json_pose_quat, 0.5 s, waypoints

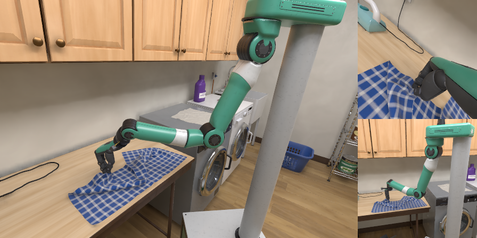R 701 -37 816, 0 1 -100, 85 -53 0, 0, tips 19 48 153, 30 62 155, 5 61 154. Camera 517 780 1393, -17 -92 -35, -99 15 8
{"arm": {"position": [0.701, -0.037, 0.816], "rotation": [0.005, -0.874, -0.486, -0.005], "gripper": 0.000, "thumb": [0.019, 0.048, 0.153], "index": [0.030, 0.062, 0.155], "middle": [0.005, 0.061, 0.154]}}

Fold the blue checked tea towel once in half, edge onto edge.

{"arm": {"position": [0.697, -0.031, 0.822], "rotation": [0.003, -0.880, -0.475, -0.004], "thumb": [0.025, 0.080, 0.138], "index": [0.028, 0.039, 0.144], "middle": [0.006, 0.053, 0.149]}}
